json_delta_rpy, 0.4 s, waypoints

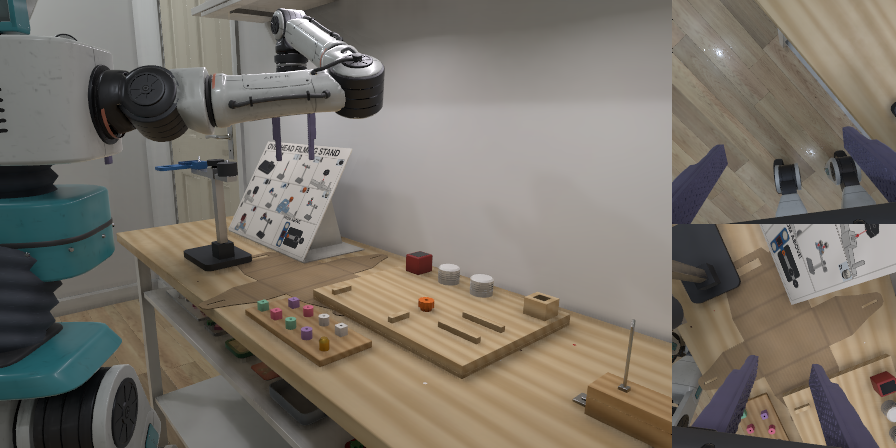R 322 -442 267, -1 -1 -100, 4 -100 1, 57. L 508 92 247, 0 0 -100, 0 -100 0, 128. Base. Camera -729 -469 359, 97 -5 -23, -6 -100 -1

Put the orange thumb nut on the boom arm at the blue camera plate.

{"right": {"position": {"x": -92.0, "y": -111.0, "z": -39.5}, "rotation": {"roll": 0.4, "pitch": -0.2, "yaw": -18.8}}, "left": {"position": {"x": 0.0, "y": -0.2, "z": 0.1}}}
